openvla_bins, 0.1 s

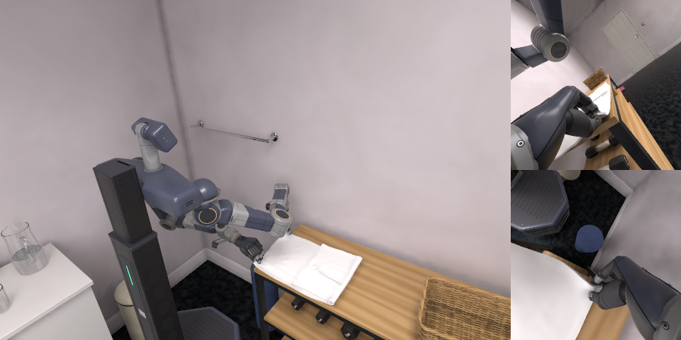R 164 323 1602, 48 87 -8, -49 35 80, 3, tips 15 36 125, 22 51 126, 4 57 126, -12 54 121, -28 49 109. L 7 418 1429, 56 82 -6, -54 42 73, 0, tips 15 -45 122, 19 -59 126, 3 -55 124, -13 -51 122, -27 -53 109. Camera 999, -8 -90 -42

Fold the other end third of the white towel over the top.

126 126 130 128 128 128 0 128 128 128 128 128 128 128 128 128 128 128 128 128 128 128 126 126 130 128 128 128 1 128 128 128 128 128 128 128 128 128 128 128 128 128 128 128
